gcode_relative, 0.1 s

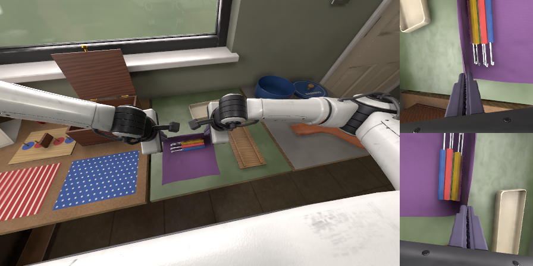R 481 -105 57, 46 9 -88, 89 -5 46, 2. L 481 76 57, 46 -10 -88, -89 -4 -46, 2. Base. Head -10 52. Camera 144 -13 497, 61 -11 -79, -17 -98 0

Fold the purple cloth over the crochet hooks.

T1 G91 G1 X-5.2 Y-0.3 Z-0.5 A-0.1 B-2.3 C-0.4 S4.1
T2 G91 G1 X-5.0 Y0.6 Z-0.7 A0.2 B-2.4 C0.4 S4.7
